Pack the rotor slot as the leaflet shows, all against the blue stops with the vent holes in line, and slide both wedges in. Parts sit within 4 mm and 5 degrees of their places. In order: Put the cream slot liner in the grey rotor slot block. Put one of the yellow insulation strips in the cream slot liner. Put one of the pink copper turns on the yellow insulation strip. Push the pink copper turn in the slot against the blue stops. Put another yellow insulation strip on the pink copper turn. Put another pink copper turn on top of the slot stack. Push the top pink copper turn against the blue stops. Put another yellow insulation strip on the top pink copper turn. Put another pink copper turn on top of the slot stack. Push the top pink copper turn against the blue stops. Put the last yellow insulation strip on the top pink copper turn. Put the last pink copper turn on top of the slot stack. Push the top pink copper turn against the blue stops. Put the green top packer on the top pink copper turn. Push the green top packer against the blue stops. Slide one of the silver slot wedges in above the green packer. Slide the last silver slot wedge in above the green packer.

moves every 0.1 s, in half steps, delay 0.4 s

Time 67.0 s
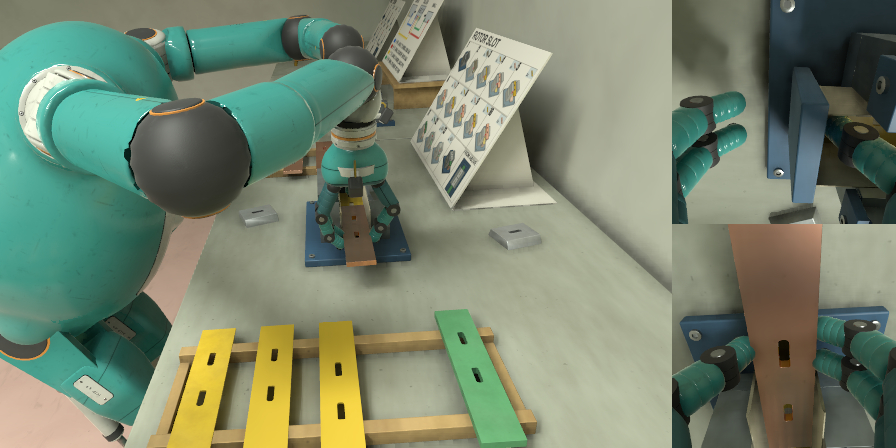C525 R501590426500599511400500497034t500474644i512525646m488525646e467535353 L499589478500600499504499400048t500533645i512468647m488468647e477534551

R500500500t500520493i500484495m500484495
Rt500507498i500494499m500495499
Rt500499500i500501500m500501500
Rt500498500i500502500m500502500 Lt500502501
Rt500497500i500503500m500503500
Rt500497500i500504500m500504500
Rt500497500
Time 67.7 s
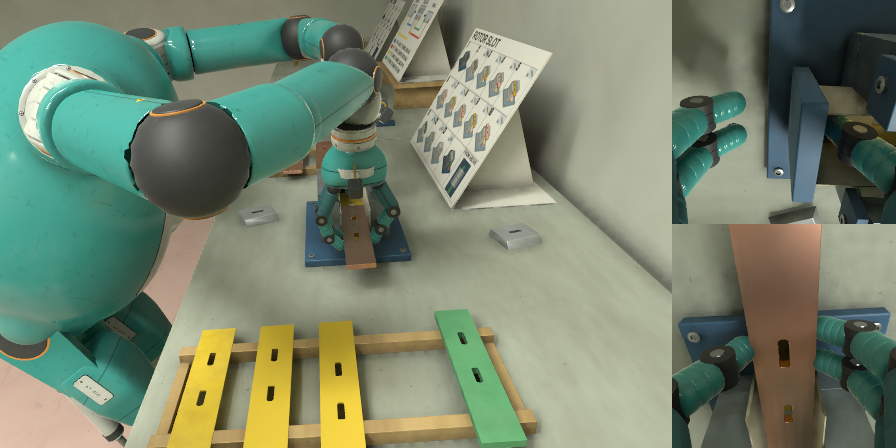C525 R501590426500599511400500497035t500473645i512526646m488526646e467535353 L498589478500600499504499400048t500533646i512468647m488468647e477534551

Ri500503500m500503500 Lt500502500
Rt500498500i500502500m500502500
Ri500502500
Rt500498501m500501500
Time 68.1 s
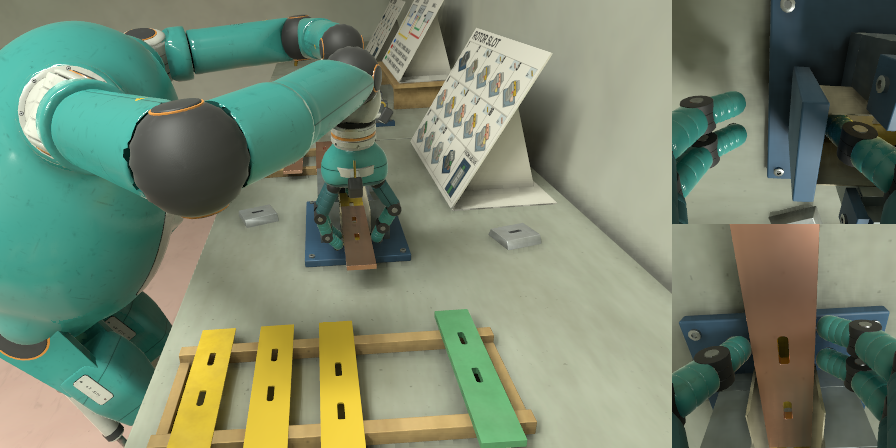C525 R501590426500599512400500497043t500470645i512529647m488529646e467535353 L498589478500600499504499400048t500533646i512468647m488468647e477534551

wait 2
R501500496
R500500489
R500500480497500500500
R500502472
R501500465497500500500
R501500459494500500500
